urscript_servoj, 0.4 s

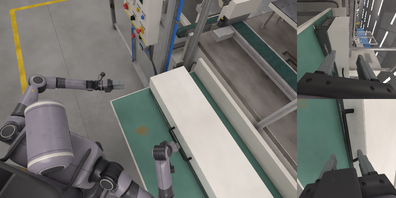R joints -34 63 64 140 67 -108 -28, 291 -477 213, 41 -29 -87, 62 -61 49, 57. L joints 88 21 -116 77 72 26 -81, 583 -49 180, 42 -91 -4, -16 -12 98, 56. Torso joints 435. Camera 12 -389 1186, 47 12 -88, 35 -94 5
servoj([-0.5928, 1.1063, 1.1109, 2.4520, 1.1705, -1.8902, -0.4914]) # right
rq_move(101) # right
servoj([1.5344, 0.3692, -2.0219, 1.3514, 1.2553, 0.4463, -1.4175]) # left
rq_move(102) # left
set_torso([0.435])

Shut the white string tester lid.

servoj([-0.6085, 1.1244, 1.1334, 2.4485, 1.1993, -1.8954, -0.4764]) # right
